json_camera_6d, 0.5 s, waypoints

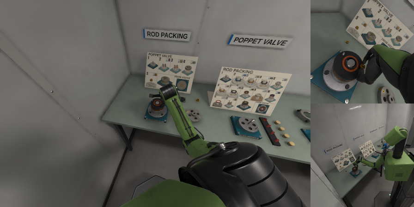R 56 -6 712, 0 66 75, 10 -75 66, 10, tips 18 30 106, 18 65 108, 7 44 70, -10 42 62. Base. Head -26 49. Camera 638, 0 -66 -75
{"arm": {"position": [0.056, -0.006, 0.712], "rotation": [-0.995, -0.078, 0.067, 0.103, -0.748, 0.656], "gripper": 0.010, "thumb": [0.018, 0.030, 0.106], "index": [0.018, 0.065, 0.108], "middle": [0.007, 0.044, 0.070], "ring": [-0.010, 0.042, 0.062]}, "base": [0.000, 0.000, 0.000], "head": [-0.451, 0.849]}

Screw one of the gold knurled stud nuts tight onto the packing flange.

{"arm": {"position": [0.053, -0.006, 0.712], "rotation": [-0.995, -0.073, 0.062, 0.096, -0.748, 0.657], "gripper": 0.000, "thumb": [0.010, 0.039, 0.105], "index": [0.026, 0.053, 0.106], "middle": [0.007, 0.044, 0.070], "ring": [-0.010, 0.042, 0.062]}, "base": [0.000, 0.000, 0.001], "head": [-0.451, 0.849]}
